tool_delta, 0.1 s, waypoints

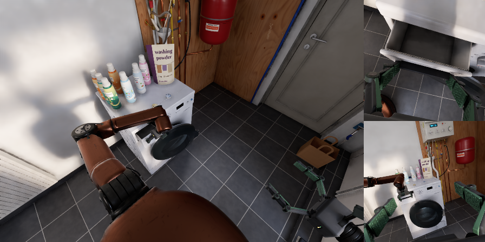R 353 522 178, -51 7 86, 86 -6 51, 138. L -176 849 542, -31 89 32, 72 0 70, 114. Camera 1650, 0 79 62, 100 0 0

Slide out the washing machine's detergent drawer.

R500500499500500500500 L443499472500499500481
